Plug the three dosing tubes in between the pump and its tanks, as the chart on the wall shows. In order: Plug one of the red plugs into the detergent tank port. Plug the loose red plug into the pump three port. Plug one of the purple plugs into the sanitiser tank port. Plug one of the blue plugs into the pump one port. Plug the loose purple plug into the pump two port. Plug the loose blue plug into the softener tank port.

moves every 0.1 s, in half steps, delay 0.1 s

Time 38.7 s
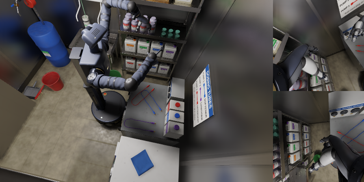C560 R543736476474542587557579479072t515488623i515605624m506543574r490540566l479539560e499691370 L523698522500600500400500501096t515512623i521394624m504394625r487393622l472396602e441670576

R511604535541572574500e522548515
R517592523539576575500e518548512
R524562516539576575500
R532528508543576573500
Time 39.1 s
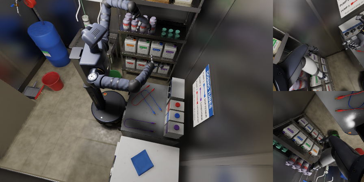C560 R548757484513507599496600494072t515488623i515605624m506543574r490540566l479539560e504701374 L523698522500600500400500501096t515512623i521394624m504394625r487393622l472396602e441670576

R537506504545574572500
R537500499546572571500
R537502495549570572500
R536510487551568576500
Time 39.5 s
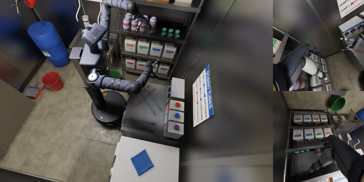C560 R558760485565499576453578541072t515488623i515605624m506543574r490540566l479539560e505707374 L523698522500600500400500501096t515512623i521394624m504394625r487393622l472396602e441670575

R534516478553568575500e503528497
R531520476554568574500e502526495
R526526474557568575500e502530495
R521532469556566574500e501528497
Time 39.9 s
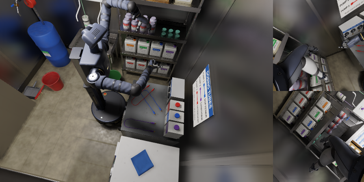C560 R565763480589518542454531583072t515488623i515605624m506543574r490540566l479539560e506714373 L523698522500600500400500501096t515512623i521394624m504394625r487393622l472396602e441670576

R516536467556566569500e500526500
R512538467557566565500e501526497 Le499502498
R509538466557564560500e500526496
R504540465555564557500e502522499
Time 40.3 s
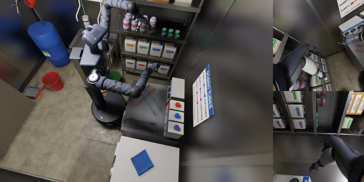C560 R570774471579561511510471595072t515488623i515605624m506543574r490540566l479539560e506720372 L523698522500600500400500502096t515512623i521394624m504394625r487393622l472396602e441671575

R500546465552564554500e500526500
R497542464550564550500e498520496
R495540463548564545500e498518496
R493540464545562539500e498522501
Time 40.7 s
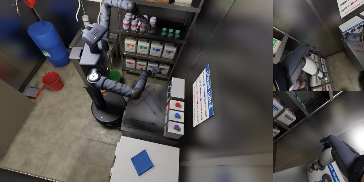C560 R569784463552585509566454559072t515488623i515605624m506543574r490540566l479539560e506725372 L523698522500600500400500501096t515512623i521394624m504394625r487393622l472396602e441670576

R490538463541560534500e498520501 Le501498502
R488536462537558530500e499518503
R484538463532556528500e499520503
R487530466530554524500e499516503
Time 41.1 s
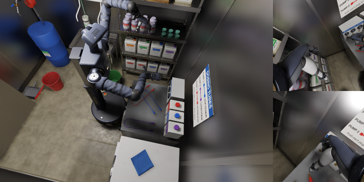C560 R566793455533593519594465507072t515488623i515605624m506543574r490540566l479539560e505730371 L523699522500600500400500501096t515512623i521394624m504394625r487393622l472396602e441670576

R484532468527550521500e499516503
R484526468522546516500e499510498
R483524470517542514500e499508498
R484522474515538513500e498512501
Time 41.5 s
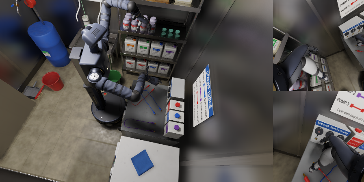C560 R563800448527592527592483464072t515488623i515605624m506543574r490540566l479539560e505733371 L523698522500600500400500501096t515512623i521394624m504394625r487393622l472396602e441670576

R486518478513534510500e498510501
R487518480510530509500e499510503
R488514483508524508500e499504498
R490510487506518504500e499502498
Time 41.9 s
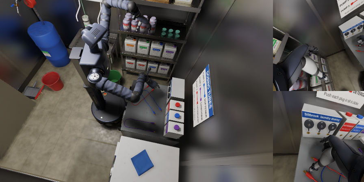C560 R560804443527592529580496440072t515488623i515605624m506543574r490540566l479539560e505735371 L523698522500600500400500501096t515512623i521394624m504394625r487393622l472396602e441670576

R491506489503514503500
R494504492501508502500
R498502496501504502500
R500500500
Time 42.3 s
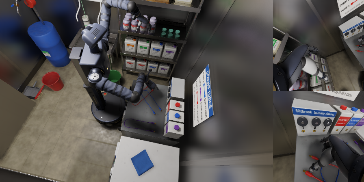C560 R558806440528591529573500432072t515488623i515605624m506543574r490540566l479539560e504736371 L523698522500600500400500501096t515512623i521394624m504394625r487393622l472396602e441670576

hold
hold
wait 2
R500490500503496501500t500503501i500492502
R500486500503492503500t500511502i500483500
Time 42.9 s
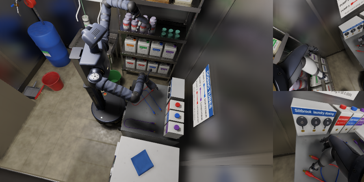C560 R558806440528591529572500431072t515488623i515605624m506543574r490540566l479539560e504736371 L523698522500600500400500501096t515512623i521394624m504394625r487393622l472396602e441670576

R500516500t500511501i500484497
R501554502500500500500t500512500i500488492e499530513
R500572500497502499500t500508497i501488484e501536522
R502570499498504496500t500509491i501489486e499538522
